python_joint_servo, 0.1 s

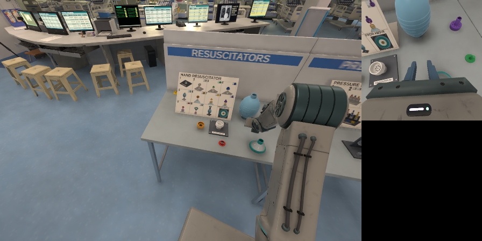R joints -10 39 -8 105 -33 -8 37, 714 43 122, 68 5 -73, 7 -100 -1, 28. Torso joints 479. Base. Camera -2 184 734, 65 30 -69, 42 -91 0
arm.servo_j([-0.171, 0.674, -0.143, 1.837, -0.581, -0.139, 0.641])
arm.gripper.move(0.028)
torso.move(0.479)
base.move(0.000, 0.000, 0.000)

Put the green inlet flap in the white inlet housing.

arm.servo_j([-0.092, 0.694, -0.143, 1.818, -0.580, -0.142, 0.641])
